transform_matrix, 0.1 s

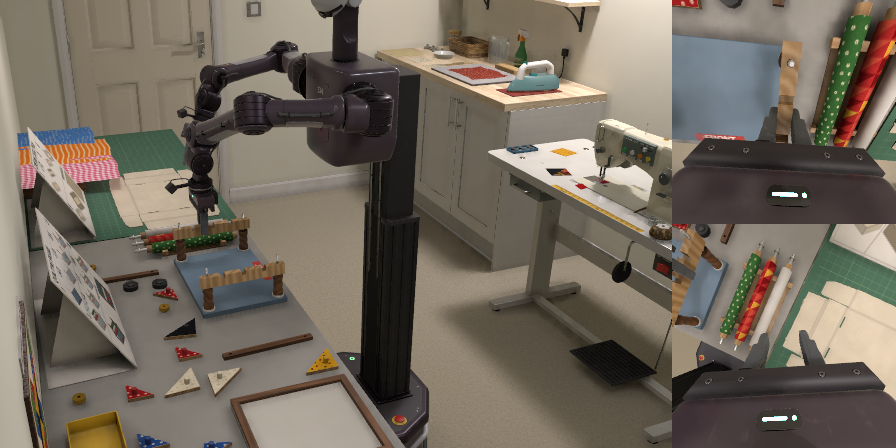R 419 -378 211, 36 21 -91, 50 -87 0, 43. L 456 -95 106, 0 0 -100, 2 -100 0, 18. Base. Camera 869 1844 997, -36 -84 -41, -92 39 1
right matrix: 0.786 0.499 0.364 0.419 0.451 -0.866 0.214 -0.378 0.422 -0.004 -0.906 0.211; gripper: 0.043
left matrix: 1.000 0.025 0.001 0.456 0.025 -1.000 0.000 -0.095 0.001 0.000 -1.000 0.106; gripper: 0.018
base: 0.000 0.000 0.000

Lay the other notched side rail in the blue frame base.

right matrix: 0.786 0.500 0.364 0.419 0.452 -0.866 0.213 -0.378 0.422 -0.003 -0.907 0.211
left matrix: 1.000 0.025 0.014 0.454 0.025 -1.000 0.001 -0.096 0.014 -0.001 -1.000 0.100; gripper: 0.000
